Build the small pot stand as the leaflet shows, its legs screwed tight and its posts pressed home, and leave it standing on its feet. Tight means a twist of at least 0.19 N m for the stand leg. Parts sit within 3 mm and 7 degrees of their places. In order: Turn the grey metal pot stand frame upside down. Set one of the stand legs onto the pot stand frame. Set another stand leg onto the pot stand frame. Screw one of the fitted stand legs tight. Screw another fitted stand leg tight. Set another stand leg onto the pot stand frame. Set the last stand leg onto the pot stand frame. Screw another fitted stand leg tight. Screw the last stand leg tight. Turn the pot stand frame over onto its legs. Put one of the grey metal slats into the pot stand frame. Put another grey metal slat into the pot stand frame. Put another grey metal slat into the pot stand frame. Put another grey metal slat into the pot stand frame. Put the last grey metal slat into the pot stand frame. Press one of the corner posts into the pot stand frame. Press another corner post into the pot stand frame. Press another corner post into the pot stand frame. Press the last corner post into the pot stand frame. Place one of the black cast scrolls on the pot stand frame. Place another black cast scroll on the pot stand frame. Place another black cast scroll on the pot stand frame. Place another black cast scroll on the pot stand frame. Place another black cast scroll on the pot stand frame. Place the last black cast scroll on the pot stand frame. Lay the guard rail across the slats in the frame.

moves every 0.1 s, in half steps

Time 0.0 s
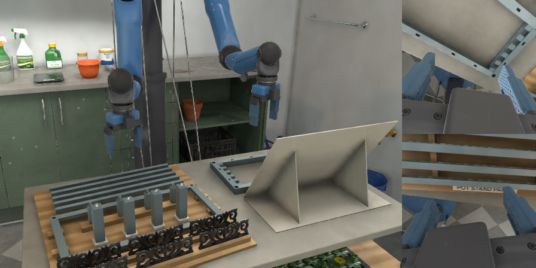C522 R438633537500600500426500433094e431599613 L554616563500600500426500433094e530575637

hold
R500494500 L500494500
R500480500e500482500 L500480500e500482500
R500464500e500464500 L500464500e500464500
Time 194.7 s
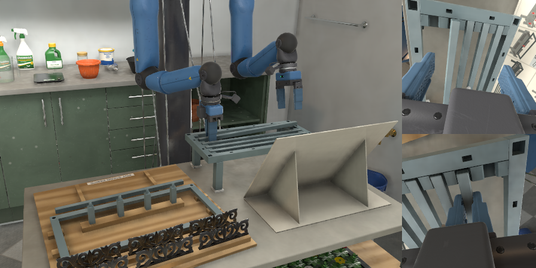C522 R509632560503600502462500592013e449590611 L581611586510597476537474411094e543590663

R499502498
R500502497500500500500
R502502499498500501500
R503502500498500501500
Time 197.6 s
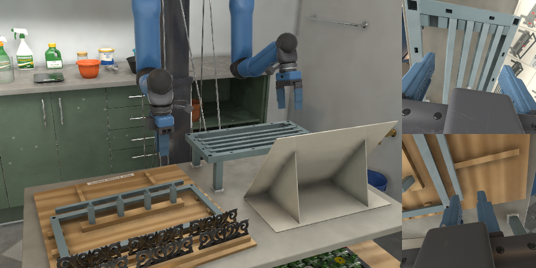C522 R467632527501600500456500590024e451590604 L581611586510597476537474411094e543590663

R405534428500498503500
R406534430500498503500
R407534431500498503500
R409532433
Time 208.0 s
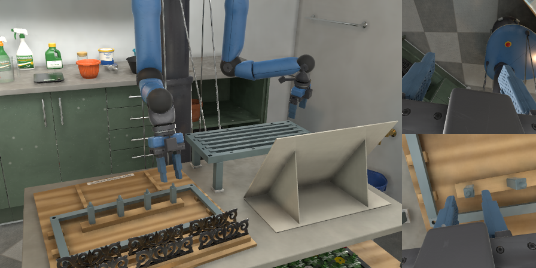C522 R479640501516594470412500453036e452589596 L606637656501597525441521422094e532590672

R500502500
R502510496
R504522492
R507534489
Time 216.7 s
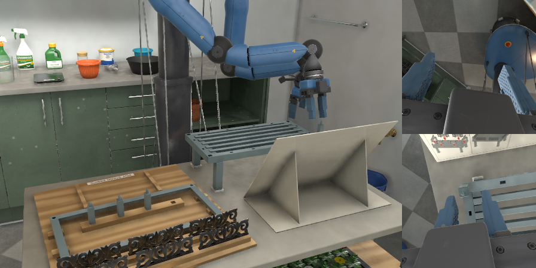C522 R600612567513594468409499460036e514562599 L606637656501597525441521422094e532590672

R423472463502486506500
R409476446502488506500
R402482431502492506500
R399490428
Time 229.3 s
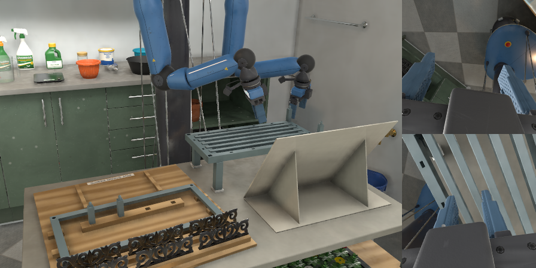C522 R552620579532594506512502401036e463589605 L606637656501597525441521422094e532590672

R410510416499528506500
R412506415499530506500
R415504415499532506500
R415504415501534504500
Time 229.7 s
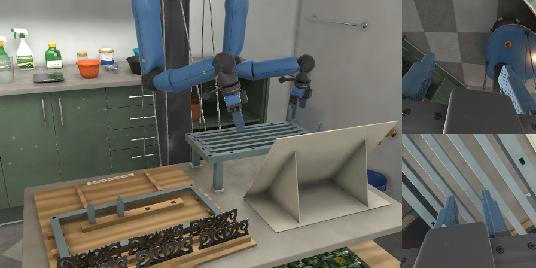C522 R533622560529596500489503401036e455590607 L606637656501597525441521422094e532590672

R413502413500534503500
R410502413498534504500
R408502413498534504500
R408502413500532503500
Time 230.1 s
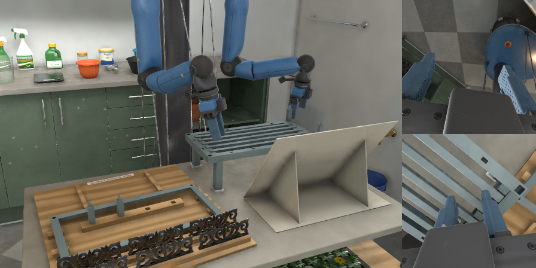C522 R513622541527596493464503407036e452590607 L606637656501597525441521422094e532590672

R407504416500532503500
R404506418500534503500
R404508421498532501500
R404512418498532501500
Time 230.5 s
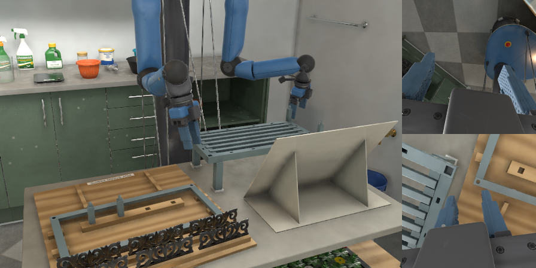C522 R492624524524596487442503418036e452590603 L606637656501597525441521422094e532590672

R403514419500532503500
R400514422498530504500
R401518424498528504500
R404522424500526503500
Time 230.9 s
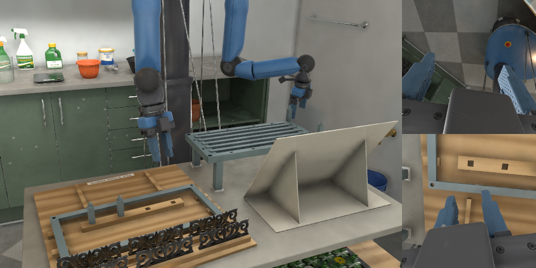C522 R470627507519597482425503434036e451589594 L606637656501597525441521422094e532590672

R407526424500526503500
R411532423498524504500
R422536424498520504500
R437538430501516504500
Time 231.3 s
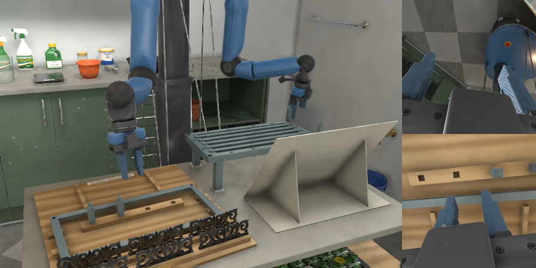C522 R451634490514597480415502448036e447585581 L606637656501597525441521422094e532590672

R457532445501512504500
R474524459500508503500
R488512479
R498502494
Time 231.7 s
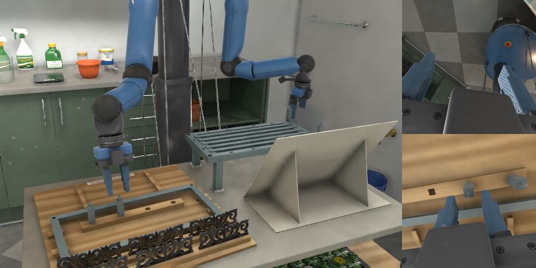C522 R444640481511597480412501453036e445582572 L606637656501597525441521422094e532590672

hold
hold
hold
hold
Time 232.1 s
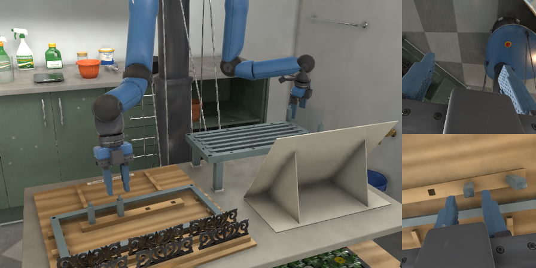C522 R444640481511597480412500453036e445582573 L606637656501597525441521422094e532590672

R500500497
hold
hold
hold
R502510499
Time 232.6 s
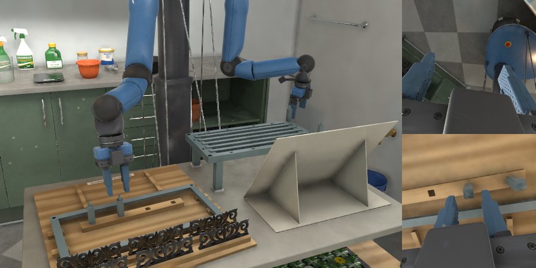C522 R444640481511597480412500453036e445582572 L606637656501597525441521422094e532590672

R503522497
R505534493501500502500
R506542492501500502464
R505536493
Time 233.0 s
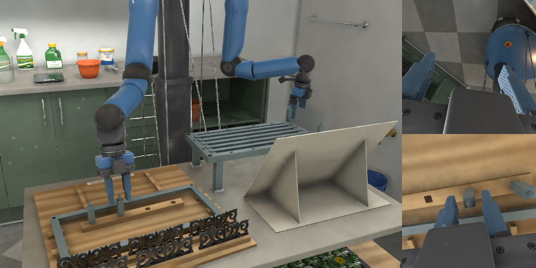C522 R445647480510598481412500453036e446581570 L606637656501597525441521422094e532590672

R503522495
R500508497
hold
hold
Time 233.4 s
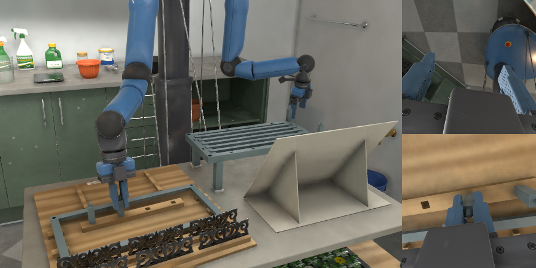C522 R446650479510598480412500453015e446580569 L606637656501597525441521422094e532590672

hold
hold
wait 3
R500498503
hold
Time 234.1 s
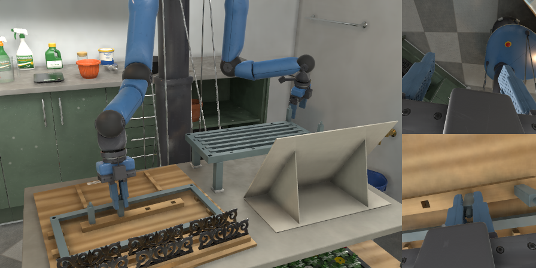C522 R446650479510597480412500453015e446580569 L606637656501597525441521422094e532590672

hold
R500490500
R503478503
R513460510
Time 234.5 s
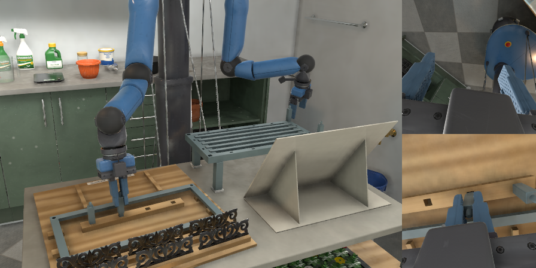C522 R446647479510597480412500453015e446580570 L606637656501597525441521422094e532590672

R529446520500502500500
R550440536501502502500
R570444551503502503500
R585448559501504502500
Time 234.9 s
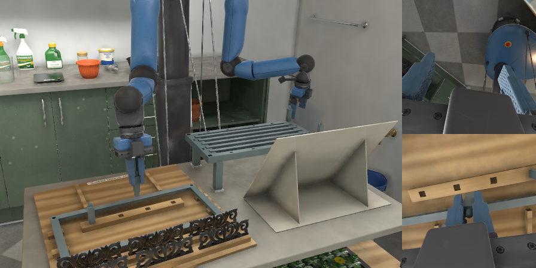C522 R459634488508598480411499455015e450584578 L606637656501597525441521422094e532590672

R593452566
R594456567500502500500
R596458566500504500500
R598458569500504500500
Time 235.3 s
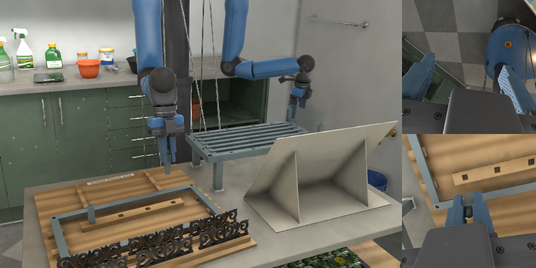C522 R480624503507598479410498457015e454587589 L606637656501597525441521422094e532590672

R602460571499502498500
R603464565500504497500
R599468561502504496500
R584480552502504496500
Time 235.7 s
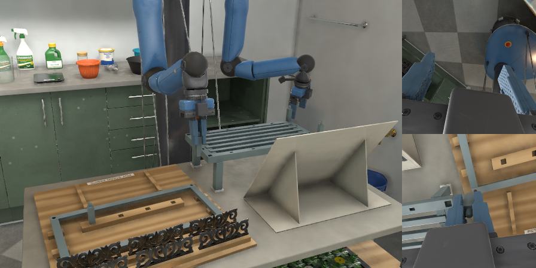C522 R501617518508597479408499460015e458588594 L606637656501597525441521422094e532590672

R566494542
R542504525500502497500
R519508513
R505506503
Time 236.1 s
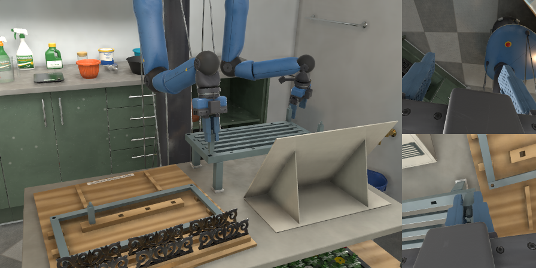C522 R509618523509597479408500461015e460588596 L606637656501597525441521422094e532590672

hold
R500500500
hold
hold
R498502504
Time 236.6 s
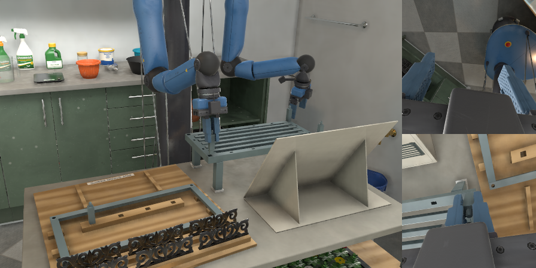C522 R509618523509597479408500461015e460588596 L606637656501597525441521422094e532590672

R496504508
R496506508
R495506507501500502500
R497506503
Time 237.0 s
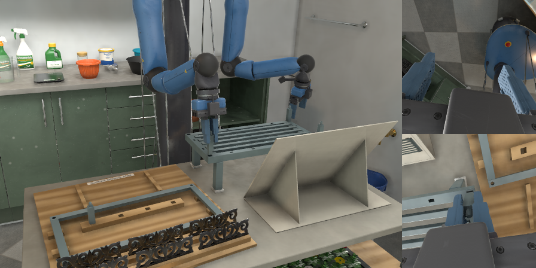C522 R508619524508598479408500461015e459589597 L606637656501597525441521422094e532590672

R500506500
R500506500
R500506500
R501506502
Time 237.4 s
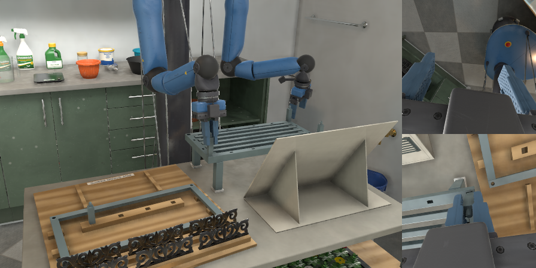C522 R508621524508598480408500461015e459589597 L606637656501597525441521422094e532590672

R501508502
R500510500
R498510501
R498510501
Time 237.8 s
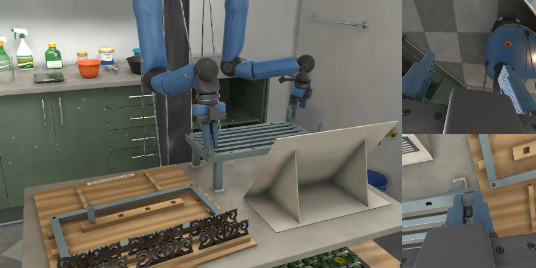C522 R508623524508597479408500461015e458589598 L606637656501597525441521422094e532590672

R498510501
R498508501
R500510503
hold
